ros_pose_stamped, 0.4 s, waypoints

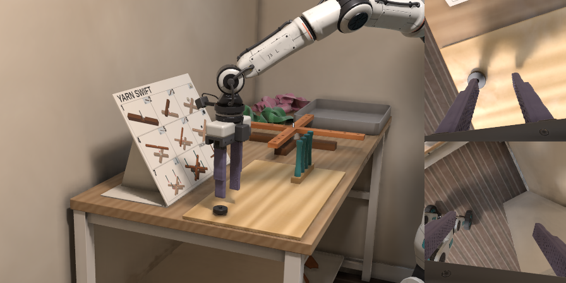R 386 -421 386, 0 0 -100, 0 -100 0, 128. L 139 776 61, 0 -1 -100, 46 -89 1, 56. Base. Camera -950 1469 512, 83 -49 -25, -51 -86 2
right_pose: {position: {x: 0.3857, y: -0.4214, z: 0.3856}, orientation: {x: -1.000, y: 0.000, z: 0.000, w: 0.001}}
right_gripper: {position: 0.1280}
left_pose: {position: {x: 0.1392, y: 0.7761, z: 0.0610}, orientation: {x: 0.972, y: 0.236, z: 0.000, w: 0.005}}
left_gripper: {position: 0.0556}
base: {forward: 0.0000, left: 0.0000, turn_left: 0.000}

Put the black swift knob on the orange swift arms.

right_pose: {position: {x: 0.3858, y: -0.4215, z: 0.3856}, orientation: {x: -1.000, y: 0.000, z: 0.000, w: 0.000}}
left_pose: {position: {x: 0.1176, y: 0.8016, z: 0.0477}, orientation: {x: 0.973, y: 0.232, z: 0.001, w: 0.001}}
left_gripper: {position: 0.0516}
